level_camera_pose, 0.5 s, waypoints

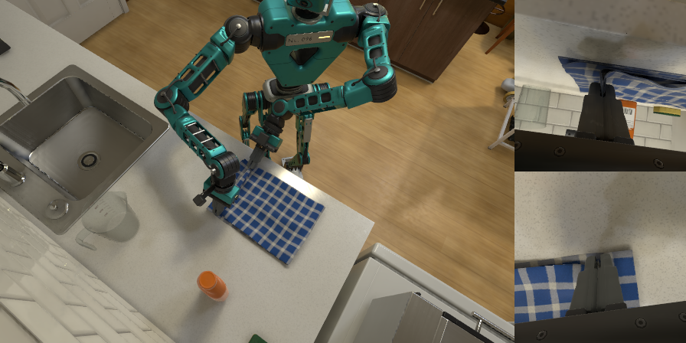R -88 900 321, -15 96 -24, -85 0 52, 4. L 17 897 481, -46 58 -67, 82 0 -57, 4. Camera 933, 3 89 45, 100 -4 0
R478725330485596476415500552004 L504724370454558433582500443004

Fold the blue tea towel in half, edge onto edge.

R478727330486596477415501553006 L504726371453559434581500442005
